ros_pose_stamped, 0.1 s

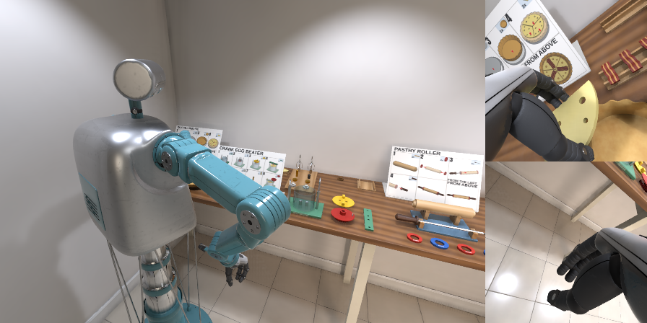R 129 -348 859, -18 0 -98, 98 0 -18, 24, tips 15 27 125, 21 67 126, 4 67 125. L 533 395 992, 0 -1 -100, -83 -55 0, 69, tips 15 -5 125, 21 -89 126, 4 -89 125. Base. Camera -312 -807 1585, 67 63 -38, 68 -73 -1
right_pose: {position: {x: 0.1294, y: -0.3483, z: 0.8590}, orientation: {x: -0.705, y: -0.704, z: 0.063, w: 0.062}}
right_gripper: {position: 0.0241}
right_thumb: {thumb_x: 0.0154, thumb_y: 0.0275, thumb_z: 0.1245}
right_index: {index_x: 0.0206, index_y: 0.0667, index_z: 0.1258}
right_middle: {middle_x: 0.0041, middle_y: 0.0665, middle_z: 0.1251}
left_pose: {position: {x: 0.5334, y: 0.3952, z: 0.9922}, orientation: {x: 0.881, y: -0.473, z: 0.003, w: 0.002}}
left_gripper: {position: 0.0690}
left_thumb: {thumb_x: 0.0153, thumb_y: -0.0050, thumb_z: 0.1245}
left_index: {index_x: 0.0213, index_y: -0.0887, index_z: 0.1256}
left_middle: {middle_x: 0.0040, middle_y: -0.0893, middle_z: 0.1254}
base: {forward: 0.0000, left: 0.0000, turn_left: 0.000}

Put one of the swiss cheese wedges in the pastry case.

right_pose: {position: {x: 0.1293, y: -0.3483, z: 0.8590}, orientation: {x: -0.705, y: -0.704, z: 0.063, w: 0.062}}
right_gripper: {position: 0.0243}
right_thumb: {thumb_x: 0.0153, thumb_y: 0.0276, thumb_z: 0.1245}
right_middle: {middle_x: 0.0041, middle_y: 0.0663, middle_z: 0.1251}
left_pose: {position: {x: 0.5125, y: 0.3595, z: 0.9677}, orientation: {x: 0.914, y: -0.405, z: 0.003, w: 0.003}}
left_gripper: {position: 0.0538}
left_thumb: {thumb_x: 0.0155, thumb_y: -0.0178, thumb_z: 0.1245}
left_index: {index_x: 0.0211, index_y: -0.0816, index_z: 0.1257}
left_middle: {middle_x: 0.0041, middle_y: -0.0837, middle_z: 0.1252}
